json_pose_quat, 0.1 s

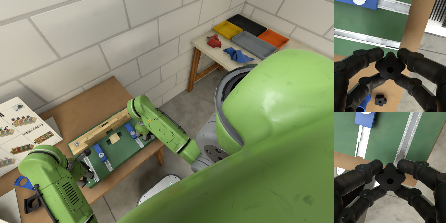R 365 -137 113, 0 0 -100, 33 -94 0, 17, tips 19 -16 145, 18 17 146, -18 12 145, -18 -13 145. L 366 184 140, 0 0 -100, -98 -21 0, 15, tips 18 15 147, 18 -16 147, -18 -13 146, -18 13 145. Base. Camera 84 -41 818, 40 -31 -86, -61 -79 0
{"right": {"position": [0.365, -0.137, 0.113], "rotation": [0.000, -0.986, -0.169, 0.001], "gripper": 0.017, "thumb": [0.019, -0.016, 0.145], "index": [0.018, 0.017, 0.146], "middle": [-0.018, 0.012, 0.145], "ring": [-0.018, -0.013, 0.145]}, "left": {"position": [0.366, 0.184, 0.140], "rotation": [0.000, 0.779, -0.627, -0.001], "gripper": 0.015, "thumb": [0.018, 0.015, 0.147], "index": [0.018, -0.016, 0.147], "middle": [-0.018, -0.013, 0.146], "ring": [-0.018, 0.013, 0.145]}, "base": [0.000, 0.000, 0.000]}

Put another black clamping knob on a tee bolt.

{"right": {"position": [0.374, -0.129, 0.117], "rotation": [-0.003, -0.982, -0.186, -0.007], "gripper": 0.001, "thumb": [0.018, -0.007, 0.142], "index": [0.019, 0.003, 0.140], "middle": [-0.016, 0.007, 0.144], "ring": [-0.016, -0.007, 0.143]}, "left": {"position": [0.378, 0.184, 0.141], "rotation": [-0.004, 0.779, -0.627, 0.003], "gripper": 0.000, "thumb": [0.017, 0.004, 0.142], "index": [0.019, -0.001, 0.141], "middle": [-0.017, -0.001, 0.141], "ring": [-0.017, 0.003, 0.141]}}
